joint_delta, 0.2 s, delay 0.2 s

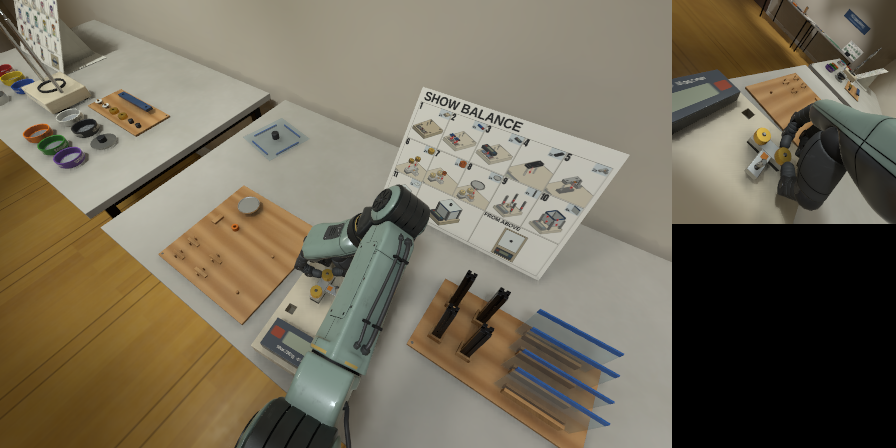R joints -27 31 72 38 -105 -87, 517 355 50, 0 0 -100, -56 83 0, 5, tips 13 38 129, 29 72 131, 8 53 87, -13 49 76. Torso joints 597. Base. Camera 347 68 661, 34 50 -79, 80 -60 -3

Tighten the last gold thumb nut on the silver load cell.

R500497506500498502495t511501499i495497498m500500499r500500500 B500500500
